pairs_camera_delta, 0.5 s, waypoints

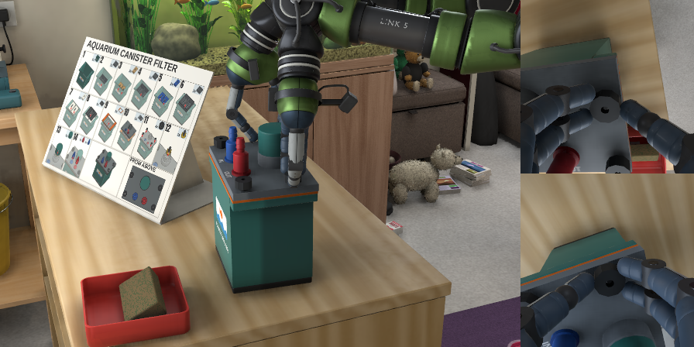R 5 -71 1315, 14 93 35, 99 -14 -4, 20, tips 0 -19 145, 12 17 147, -12 19 147. L 50 -3 1156, -3 86 51, -2 50 -86, 20, tips 0 19 145, 12 -18 146, -12 -19 146. Base. Camera 672, -2 -92 -40

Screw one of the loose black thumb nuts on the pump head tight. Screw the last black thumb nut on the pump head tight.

R: position x=+0 y=-1 z=+1 rotation rx=+0.6 ry=+32.6 rz=+14.5 grip=-20 thumb thumb_x=+0 thumb_y=+25 thumb_z=-13 index index_x=+0 index_y=-23 index_z=-10 middle middle_x=+0 middle_y=-22 middle_z=-9 | L: position x=-2 y=+0 z=+0 rotation rx=+1.0 ry=+33.0 rz=+14.1 grip=-20 thumb thumb_x=+0 thumb_y=-28 thumb_z=-14 index index_x=+0 index_y=+23 index_z=-9 middle middle_x=+0 middle_y=+24 middle_z=-10 | base forward=+0 left=+0 turn_left=+0.0
